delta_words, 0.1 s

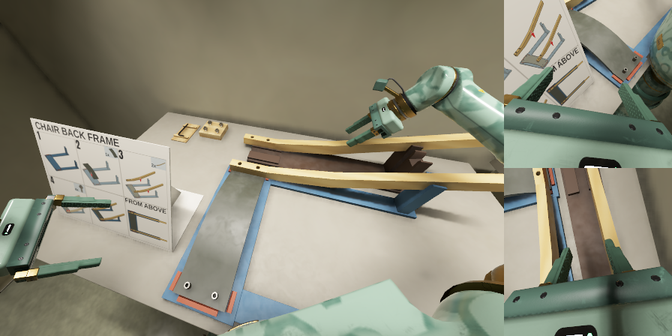R 319 339 433, -52 83 20, 29 -4 96, 56. L -312 340 129, 73 61 30, 30 11 -95, 110. Base. Head -14 49. Camera 512, 0 75 66, 100 0 0

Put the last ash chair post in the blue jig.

R right 8 down 7 away 20 tipnear 1 tipright 2 L right 0 B500500500 E500500
